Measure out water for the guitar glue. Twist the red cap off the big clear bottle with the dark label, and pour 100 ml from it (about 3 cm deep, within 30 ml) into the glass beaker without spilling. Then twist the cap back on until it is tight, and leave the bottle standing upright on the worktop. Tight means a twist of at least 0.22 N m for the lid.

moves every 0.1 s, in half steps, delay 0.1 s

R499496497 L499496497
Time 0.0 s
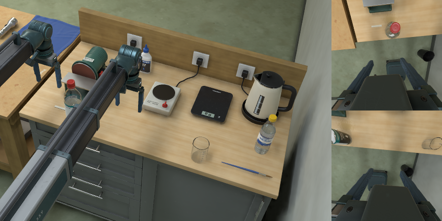C545 R487778523500600500594500467080e478715499 L406778550500600500594500467080e397715527

R488496505503492504500 L505496498497508492500
R472494520508478511500 L514492498494518477500
R463494529511468514500 L520488501492524467500
R462492528513468515500 L521484502493526465500
R462490528513468515500 L521478504495526464500
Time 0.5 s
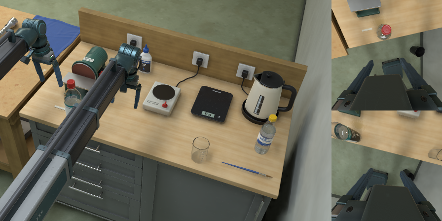C545 R481777528492600505598509484080e477715500 L410777551517598494587482455080e392715530

R462490528513468513500 L518472504498526463500
R462488528516470512500 L517468506501526462500
R463486526516470512500 L516464508503524462500
R465484525516470512500 L513460511506522461500
R464484527516470512500 L510454512508522462500
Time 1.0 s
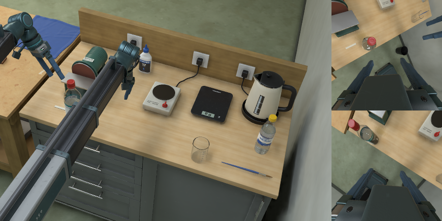C545 R470775536476596514596521515080e477715503 L415770553547587486563455436080e380715537

R464482527517472511500 L507452512512520461500
R465480525519472512500 L504448515514518462500
R466480523520474510500 L501444516514518462500
R466478523520474510500 L498440517517518461500
R466478523520474510500 L496438518520514461500
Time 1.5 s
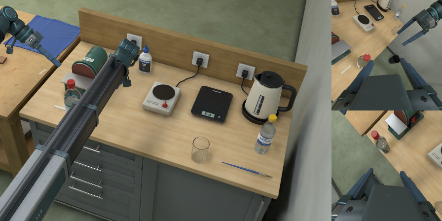C545 R461772544462590521586525544080e476715506 L416757558573567484531447421080e368715542

R468476524521474508500 L491436518521512461500
R469476522521476508500 L487434518523512462500
R470476521521478508500 L481434520525510463500
R470474521523478507500 L479434519525506463500
R471474522523478507500 L475430519525506463500
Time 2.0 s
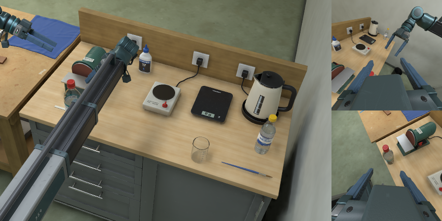C545 R452767551450582528571521567080e476715509 L413741564590541486504460409080e355715547

R474472521523480507500 L471428519527504464500
R475472519523480507500 L468430520528502465500
R475472519523480507500 L464430518530500466500
R475472519524482505500 L460428518530500466500
R479474514521486504500 L462436514526498470500
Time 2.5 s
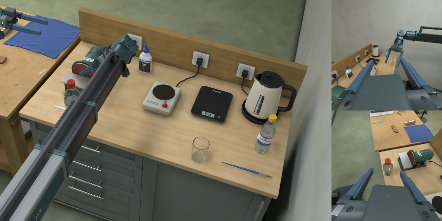C545 R445760557439572534555508583080e475715511 L404723569599513491493487401080e343715550

R486478511516488504500 L471450510520498478500
R493484505510492503500 L482466505512498486500
hold
R499494497 L499492497
hold
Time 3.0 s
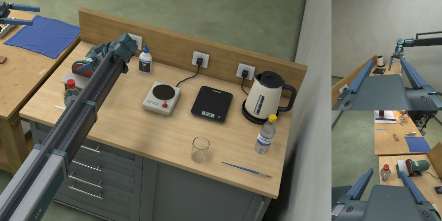C545 R442757560435567536549500587080e475715512 L398715572600499493493500400080e336715551

hold
hold
hold
L503494495
L504494493
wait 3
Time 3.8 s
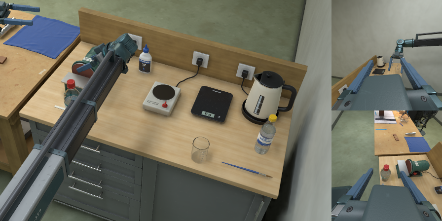C545 R442757560435567536549500587080e475715512 L398715572600499493493500400080e336715551

R501498498 L499498497
R501504498e502510501 L499504497e500510504
R499512497e502518501 L499512497e501518503
R500522496e502528501 L502520496e501528503
R502528496e502534501 L502528496e501534503
R501536498e501538503 L502536496e501538503
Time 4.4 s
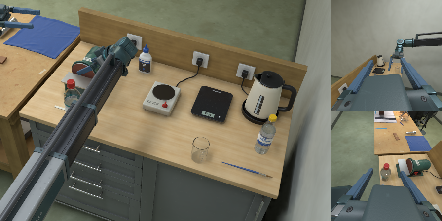C545 R442761559435567536549500587080e475718512 L398718572600499493493500400080e336718551

R501542498e498542504 L499542497e500542504
R499548497e496544503 L499548497e500544504
R499548497e496544503 L499548497e501544503
R499546497e498544504 L502546496e501544503
R502546496e499544502 L502544496e501544503
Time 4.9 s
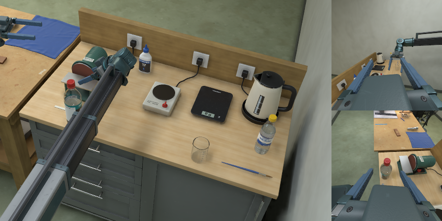C545 R442774560436568536549500587080e474730512 L398732572600501493493500400080e336730551

R502548496e499544502 L502546496e501544503
R501546498e499544502 L499544497e500544504
R499544497e499544502 L499544497e500544504
R499544497e500544500 L499542497e501544503
R502544496e499544502 L502542496e501544503
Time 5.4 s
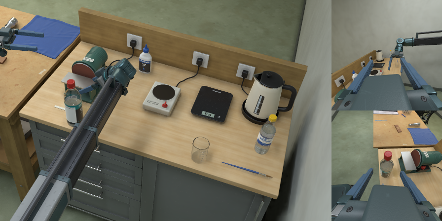C545 R442787559436568536549500587080e474742513 L398745572600501493493500400080e336742551

R501546498e501544503 L502544496e501544503
R501546498e499544502 L501544498e501544503
R501546498e499542502 L499544497e500542504
R502546496e499544502 L499544497e501544503
R500546496e500544500 L501544498e501544503
